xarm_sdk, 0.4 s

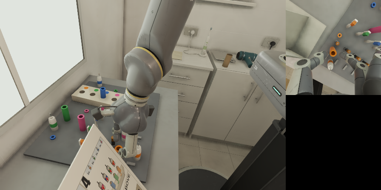R 518 143 103, 20 7 -98, 54 -84 5, 36, tips 0 -30 176, 30 125 157, 0 29 178, -30 124 157. Base. Camera 429 451 523, 9 -81 -58, -98 -18 10
arm.set_servo_cartesian([518.1, 143.4, 103.5, 176.9, -11.6, 33.5])
arm.set_gripper_position(199)
arm.move_thumb(0.0, -30.4, 176.0)
arm.move_index(30.3, 124.6, 157.1)
arm.move_middle(0.0, 28.6, 177.8)
arm.move_ring(-30.3, 124.3, 157.1)
base.move(0.0, 0.0, 0.0)

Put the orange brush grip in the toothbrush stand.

arm.set_servo_cartesian([517.7, 143.3, 83.8, 176.9, -11.8, 33.5])
arm.move_thumb(0.0, -30.5, 176.0)
arm.move_index(30.3, 124.2, 157.6)
arm.move_middle(0.0, 29.2, 177.8)
arm.move_ring(-30.3, 124.3, 157.6)
